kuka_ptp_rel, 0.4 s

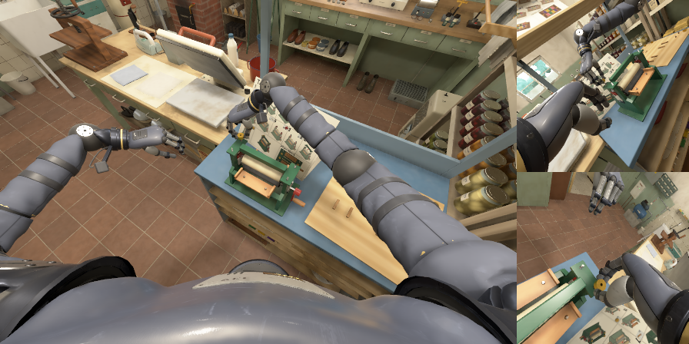R joints 58 -1 -50 58 66 -74 -45, 588 97 236, 0 0 -100, 7 100 0, 17, tips 15 30 124, 23 62 125, 6 63 126, -10 43 56, -22 42 51. L joints 9 62 -15 95 121 -58 -73, 481 301 251, 18 -40 -90, -37 82 -43, 20, tips 15 -30 125, 24 -64 126, 7 -64 126, -10 -40 66, -22 -39 59. Torso joints 911. Base. Camera 118 4 747, 52 3 -85, 6 -100 0

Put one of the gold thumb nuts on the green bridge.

R: PTP_REL {A1 -0.54, A2 0.12, A3 0.16, A4 -0.35, A5 0.19, A6 0.60, A7 -0.84}
R: GRIP(2.9)
L: PTP_REL {A1 -0.02, A2 0.04, A3 -0.01, A4 0.14, A5 -0.04, A6 0.09, A7 0.09}
L: GRIP(19.8)
